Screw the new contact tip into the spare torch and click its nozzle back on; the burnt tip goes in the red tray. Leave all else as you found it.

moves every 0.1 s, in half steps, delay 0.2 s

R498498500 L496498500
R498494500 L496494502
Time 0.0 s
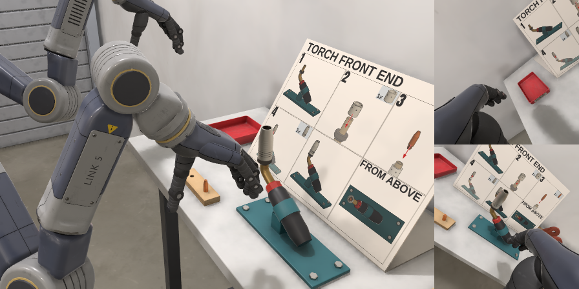C529 R497590381500600500588500547096t515488623i521606624m504606625r487607622l472604602e444607352 L464570490500600500411500454096t515512623i521394624m504394625r487393622l472396602e413586458

R496484502e500486500 L498484502e500486500
R496470502e498472502 L498472502e500472500
R496456500e500460500 L496458500e500460500
R496448500e506452500 L496448500e502452502
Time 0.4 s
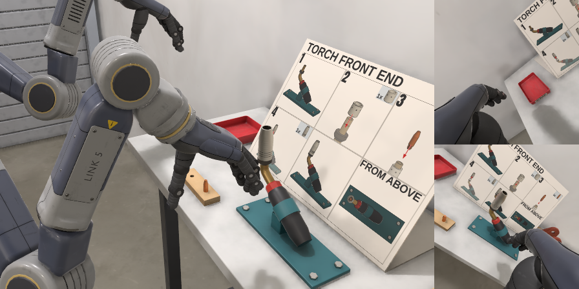C529 R497588382500600500588500547096t515488623i521606624m504606625r487607622l472604602e444605352 L464567490500600500411500454096t515512623i521394624m504394625r487393622l472396602e414584458

R498448502e506452500 L496448502e502452502
R498452502e502454500 L496454502e502454500
R498458502e500458500 L498458500e500458500
R496460500e498460500 L498460500e500460500
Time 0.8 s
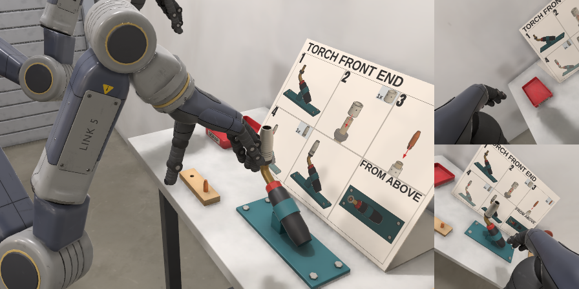C529 R497577381500600500588500547096t515488623i521606624m504606625r487607622l472604602e445595352 L464557490500600500411500454096t515512623i521394624m504394625r487393622l472396602e414574458

R496458500e500460500 L496458502e500460500
R496458500e500460502 L496460502e500460500
R496456502e500458502 L496458500e500460500
R496456502e500458500 L496456500e500458500
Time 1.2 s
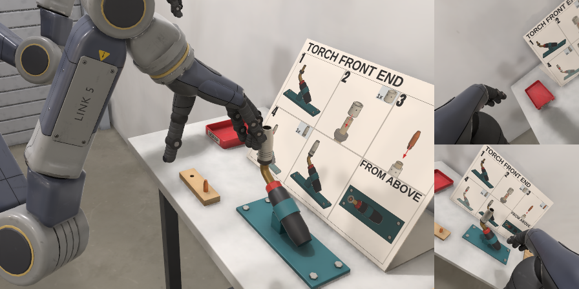C529 R497569381500600500588500547096t515488623i521606624m504606625r487607622l472604602e445586352 L464549490500600500411500454096t515512623i521394624m504394625r487393622l472396602e414565458

R498458502e500460500 L496458502e500460500
R498466500e496466502 L496468502e498468500
R496480500e492478502 L498482500e496480500
hold
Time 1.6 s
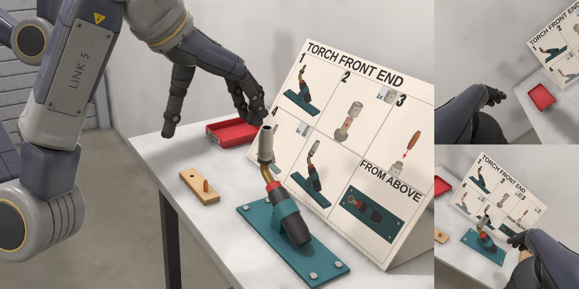C529 R497559381500600500588500547096t515488623i521606624m504606625r487607622l472604602e445577352 L464539490500600500411500454096t515512623i521394624m504394625r487393622l472396602e414556458

L496498502
hold
R498496502
hold
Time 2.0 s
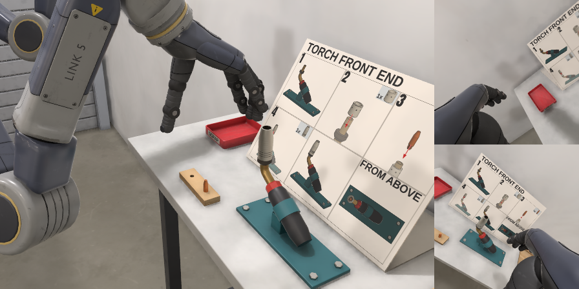C529 R497558381500600500588500547096t515488623i521606624m504606625r487607622l472604602e444574352 L464538490500600500411500454096t515512623i521394624m504394625r487393622l472396602e413554458

hold
Ri501500500r500494501l500499500
Ri502500500m501500500r500467498l502482507
Rm502500500r502438474l505451500
Rm502500500r502444453l507437474
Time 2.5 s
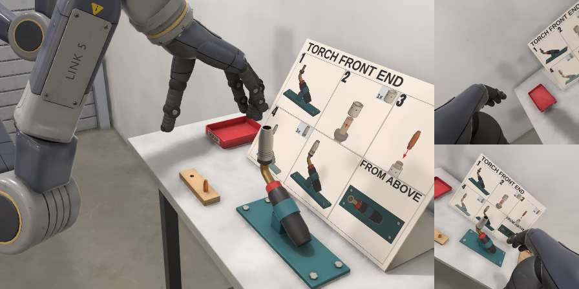C529 R497558381500600500588500547096t515488623i522605624m504606625r487603622l472603603e444574352 L464537490500600500411500454096t515512623i521394624m504394625r487393622l472396602e413554458

Ri501500500r503469452l505456455
Rl503484459
hold
Rl501500496
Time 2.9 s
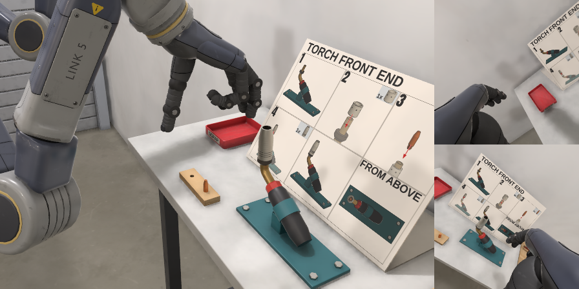C529 R497558381500600500588500547096t515488623i523605624m506606625r490540575l478538572e444574352 L464537490500600500411500454096t515512623i521394624m504394625r487393622l472396602e414553458

R498498504500502500500t500507501i500490501m500492500r500501496l500500497
R502498510500504500500t500512501i500485501m500488500e502496498
R508498520500508498500t500512501i500486500m500488500e504490494
R514498528500512500500t500513500i500489500m500488500e506486492
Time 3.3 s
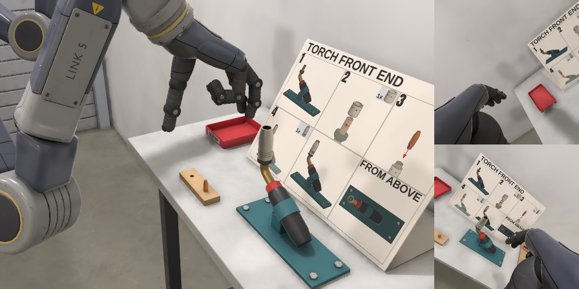C529 R497558382500600500589500546096t515489623i524603625m506605625r490540569l479539562e444574352 L464537490500600500411500454096t515512623i521394624m504394625r487393622l472396602e414553458

R520500538500516500500t500513500i500495500m500488500e510480490
R526502548500518500500t500506500i500494500m500490500e514474490
R530504552500520498500t500505500i500496500m500495500e520474498
R530506552500522498500t500504500r500500499e524482514
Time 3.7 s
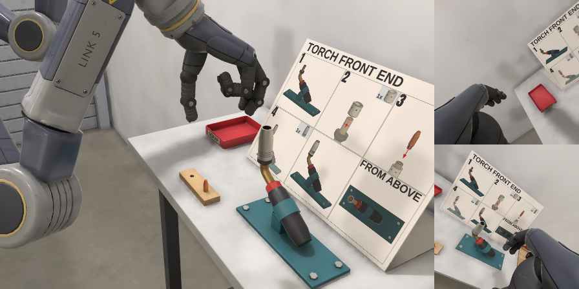C529 R501558388500600500592500538066t515506624i524586625m506588625r490540567l478539560e445571350 L464537490500600500411500454096t515512623i521394624m504394625r487393622l472396602e413553458

R528510552500522500500t501516499i500493500m500494499r500500497l501500498e526490528
R528510550500522500500t500502500i500498500m500498500r500500499l501500500e526492534
R528512550500522498500t500497500i500501500m501500500e524492536
R530516550500522498500m500503500r500500501
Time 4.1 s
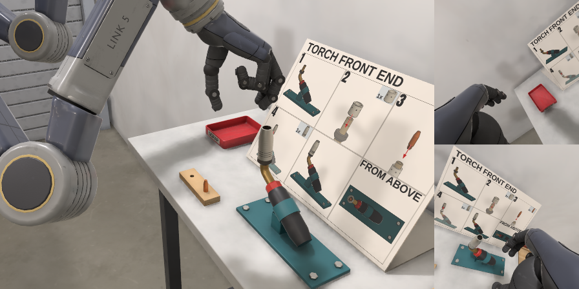C529 R509560400499600500598501521048t516517624i524580625m506580625r490540565l479539558e450567353 L464537490500600500411500454096t515512623i521394624m504394625r487393622l472396602e414553458

R530520548500522498500
R528524548500522498500t500499500
R524526542500522500500
R520526532500518500500
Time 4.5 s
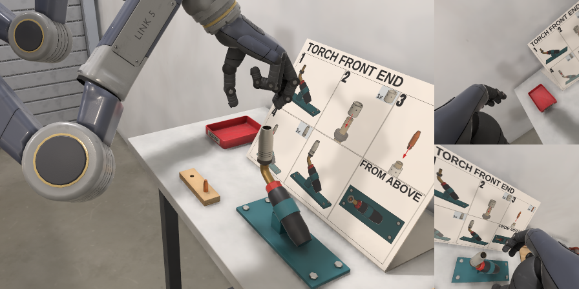C529 R516565411500600500600500504056t515511624i524582625m506582625r490540566l479539559e455565361 L464537490500600500411500454096t515512623i521394624m504394625r487393622l472396602e413553458

R514522522500514498500
R508520514500510498500
R504514508500506500500
R500506504
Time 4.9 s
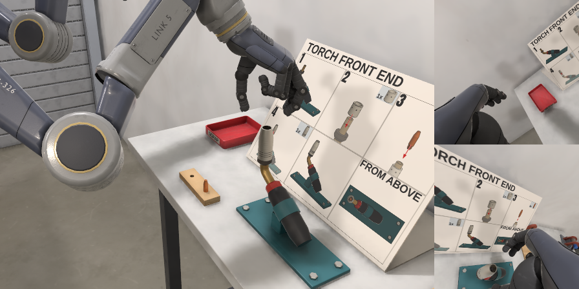C529 R521570417500600500600500491056t515511624i524582625m506583625r490540566l479539559e457566368 L464537490500600500411500454096t515512623i521394624m504394625r487393622l472396602e413553458

hold
R496498502
hold
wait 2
R494496502
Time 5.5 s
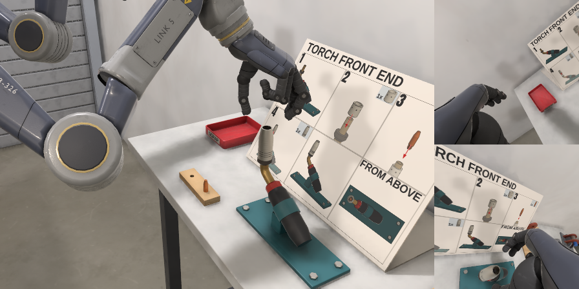C529 R521572418500600500599500489056t515511624i524582625m506583625r490540566l479539559e457566369 L464537490500600500411500454096t515512623i521394624m504394625r487393622l472396602e413553458

hold
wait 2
R496502500
R496508498
R496514496
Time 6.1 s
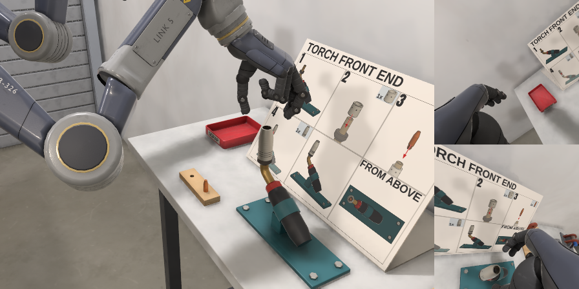C529 R521572418500600500599500489056t515511624i524582625m506583625r490540566l479539559e457566369 L464537490500600500411500454096t515512623i521394624m504394625r487393622l472396602e413553458

R496518498
R496524500e490512492
R498530500
R498532498
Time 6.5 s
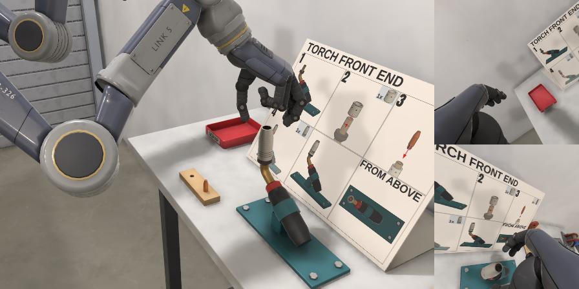C529 R521576418500600500599500490056t515511624i524582625m506583625r490540566l479539559e456568369 L464537490500600500411500454096t515512623i521394624m504394625r487393622l472396602e413553458

R498532498
R498528500
R496524500
R496516500
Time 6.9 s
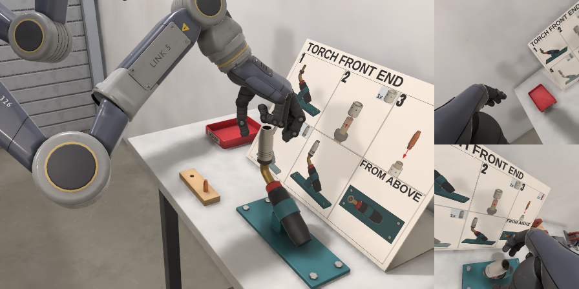C529 R521582417500600500599500490056t515511624i524582625m506583625r490540566l479539559e453572367 L464537490500600500411500454096t515512623i521394624m504394625r487393622l472396602e413553458

R496510500
R498506500
hold
R496498500
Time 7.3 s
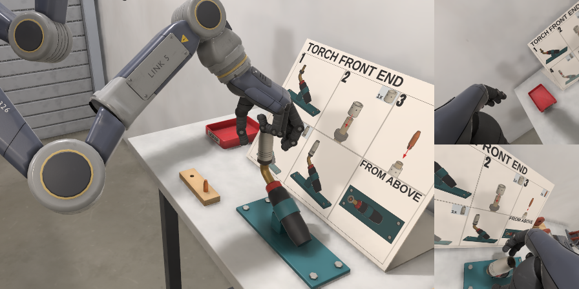C529 R521587417500600500599500490056t515511624i524582625m506583625r490540566l479539559e451574367 L464537490500600500411500454096t515512623i521394624m504394625r487393622l472396602e413553458

hold
Rt500505500i500496500m500496500
R498498502i500495500m500495500
R500498504t500505500i500495500
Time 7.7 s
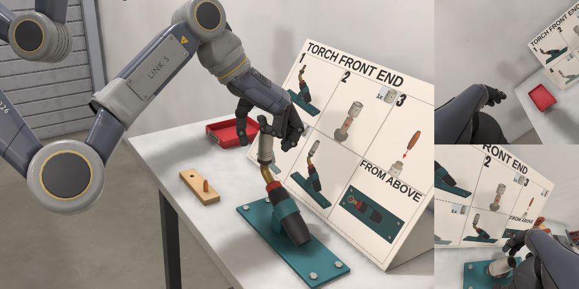C529 R521587417500600500599500489056t515511624i524582625m506583625r490540566l479539559e451575367 L464537490500600500411500454096t515512623i521394624m504394625r487393622l472396602e413553458

Rt500504500i500495500m500496500
Rt500504500i500495500m500496500
Rt500504500i500495500m500496500
Rt500504500i500495500m500496500
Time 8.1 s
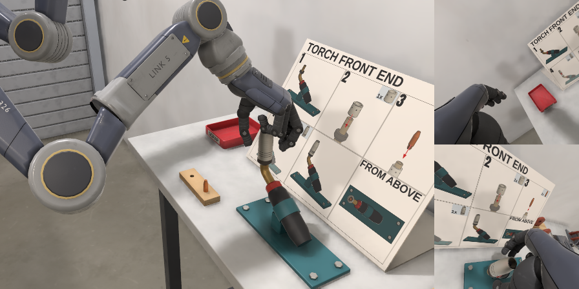C529 R521587417500600500599500489044t515517624i524576625m506577625r490540566l479539559e451574367 L464537490500600500411500454096t515512623i521394624m504394625r487393622l472396602e413553458

Rt500504500i500495500m500496500
Rt500504500i500495500m500496500
Rt500504500i500495500m500496500
Rt500504500i500495500m500496500
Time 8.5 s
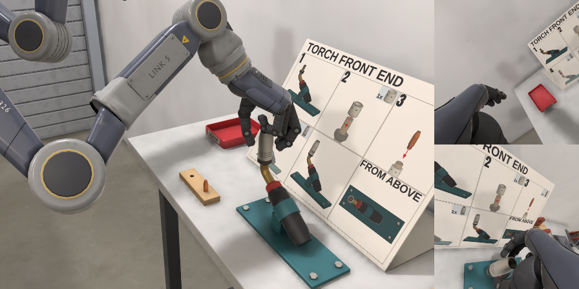C529 R521587417500600500599500489034t515522624i524569625m506572625r490540566l479539559e451574367 L464537490500600500411500454096t515512623i521394624m504394625r487393622l472396602e413553458

Rt500504500i500495500m500496500
Rt500504500i500499500m500496500
Rt500505500m500496501
Rt499505500m500496500
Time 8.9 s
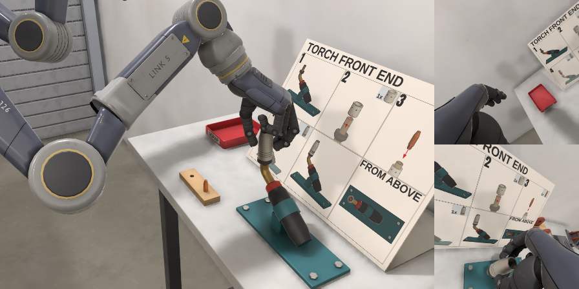C529 R521587417500600500599500489026t515526624i524565626m506567625r490540566l479539559e451574367 L464537490500600500411500454096t515512623i521394624m504394625r487393622l472396602e413553458

Rt499500500m500495500
Rt500501499i500498499m500499499
Rt502522492i498488496m500490495r500500499l500500499
Rt505538483i497480493m499483491r500500497l500500497
Rt505541480i497479492m499481491l501500497
R496494502i497479492r500500497
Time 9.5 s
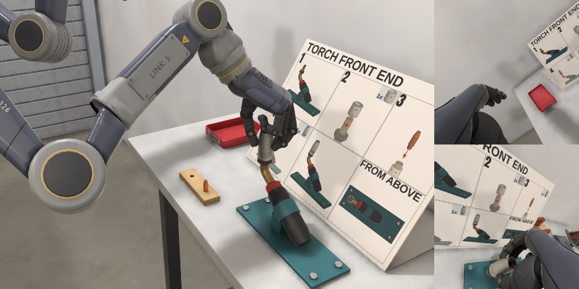C529 R521587417500600500599500489020t515529624i524564625m506563625r490540566l479539559e451574367 L464537490500600500411500454096t515512623i521394624m504394625r487393622l472396602e413553458

Rt505540480i497478492r500500497l501501498
R498492502t505540479i496477491m501481490l501500498
R498488504t506543476i496476490m501480489r500500497l500500498
R498486504t506545473i496474488m501478488r500500497l500500498
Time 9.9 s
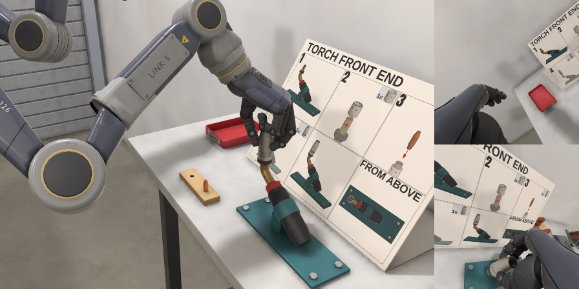C529 R521587418500600500599500489016t515531624i524564625m504561625r490540562l479539556e451575367 L464537490500600500411500454096t515512623i521394624m504394625r487393622l472396602e413553458

R498484502t507549469i497471487m499476486l500500498
R496480500t508549468i497470486r500501497l500501498
R496478498
R496480502l500501499
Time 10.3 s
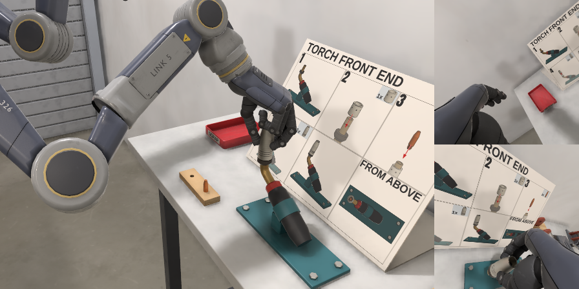C529 R521586418499600500599501490016t515532624i521565625m503561625r490540559l479539553e452574368 L464537490500600500411500454096t515512623i521394624m504394625r487393622l472396602e413553458

R496482504t508548469m498475485r500501499l500501499
R496482504
R494480504
R496484500r500501499l500501500
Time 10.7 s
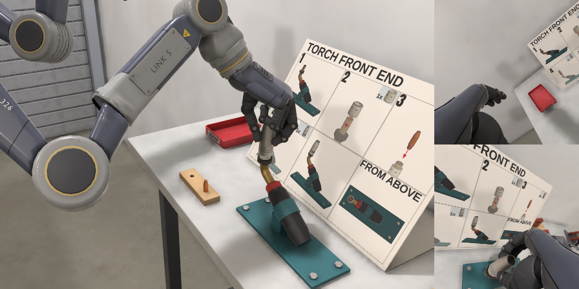C529 R521584417500600500599500489016t515533623i526564626m507562625r490541557l478540552e452573368 L464537490500600500411500454096t515512623i521394624m504394625r487393622l472396602e413553458

R496490498
R496494498
R498494500
R498494502
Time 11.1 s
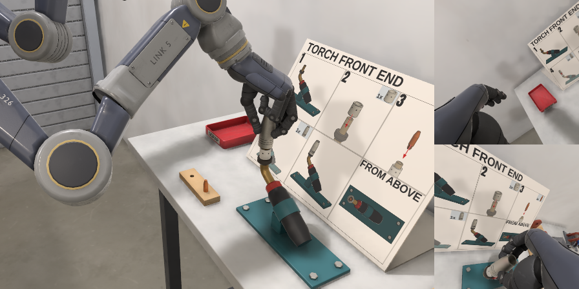C529 R521581418500600500599500490015t514533623i525564626m505562625r490542556l478542551e454572368 L464537491500600500411500454096t515512623i521394624m504394625r487393622l472396602e413553458

hold
R496500502
hold
hold
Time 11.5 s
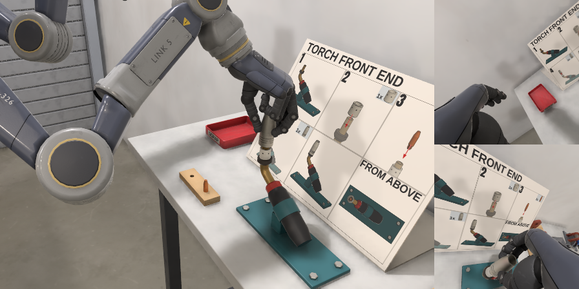C529 R521580418500600500599500490015t514533623i525564626m505562625r490542556l478542551e454571368 L464537490500600500411500454096t515512623i521394624m504394625r487393622l472396602e413553458

hold
R498486500t511547470i494470485r499501500
R496476500500500498500e508486496
R496466500e512482496
